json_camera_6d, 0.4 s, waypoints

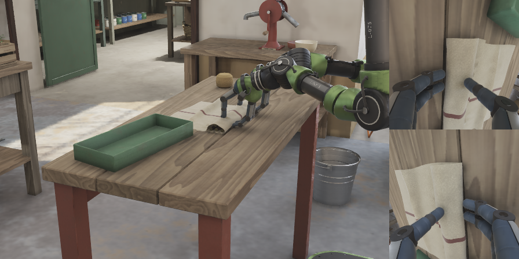R 178 -81 1694, -43 76 49, 79 57 -20, 31, tips 0 -25 146, 12 23 147, -12 23 147. L 115 -35 1567, -43 76 49, -79 -58 21, 31, tips 0 25 146, 12 -23 146, -12 -23 146. Base. Camera 511, -1 -94 -33
{"right": {"position": [0.178, -0.081, 1.694], "rotation": [0.435, -0.302, 0.848, 0.794, 0.574, -0.203], "gripper": 0.031, "thumb": [0.000, -0.025, 0.146], "index": [0.012, 0.023, 0.147], "middle": [-0.012, 0.023, 0.147]}, "left": {"position": [0.115, -0.035, 1.567], "rotation": [-0.436, 0.296, -0.850, -0.791, -0.576, 0.206], "gripper": 0.031, "thumb": [0.000, 0.025, 0.146], "index": [0.012, -0.023, 0.146], "middle": [-0.012, -0.023, 0.146]}, "base": [0.000, 0.000, 0.000]}

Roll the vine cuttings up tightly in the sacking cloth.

{"right": {"position": [0.173, -0.081, 1.697], "rotation": [0.434, -0.303, 0.848, 0.832, 0.495, -0.249], "gripper": 0.015, "thumb": [0.000, -0.021, 0.145], "index": [0.012, 0.019, 0.146], "middle": [-0.012, 0.019, 0.146]}, "left": {"position": [0.108, -0.036, 1.569], "rotation": [-0.437, 0.294, -0.850, -0.831, -0.494, 0.257], "gripper": 0.025, "thumb": [0.000, 0.020, 0.144], "index": [0.012, -0.020, 0.145], "middle": [-0.012, -0.020, 0.145]}, "base": [0.000, 0.000, 0.000]}
